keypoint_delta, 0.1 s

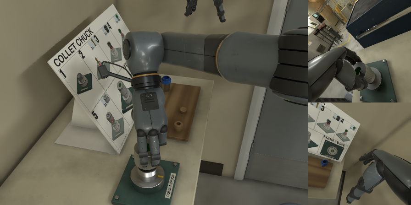R 161 338 946, 0 100 0, -83 0 56, 96, tips 17 -13 122, 29 106 124, 6 107 125, -18 107 121. L -21 474 477, 2 100 -2, -19 2 98, 50, tips 16 -14 124, 27 -80 125, 6 -81 125, -14 -43 56. Camera 588, 0 59 81, 100 1 0

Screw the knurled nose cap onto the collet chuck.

R500500500 L500499499504500487498501516t502480497i499511499m500510498r500500500
